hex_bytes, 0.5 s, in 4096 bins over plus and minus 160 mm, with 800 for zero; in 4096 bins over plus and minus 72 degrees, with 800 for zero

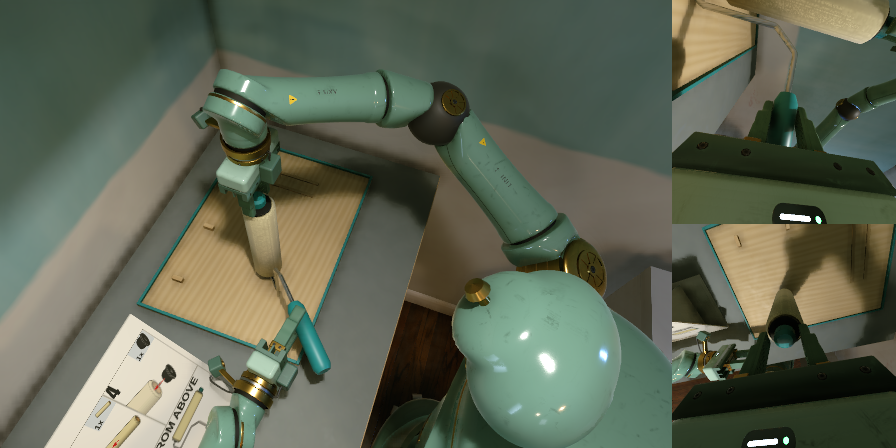R -103 623 440, 0 100 1, 36 0 93, 42. L -30 761 285, 46 0 89, 0 -100 0, 31. Base. Camera 911, 4 84 53, 100 -5 0

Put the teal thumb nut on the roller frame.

8007FD802800800800AA7800800800800800800CE9800800800
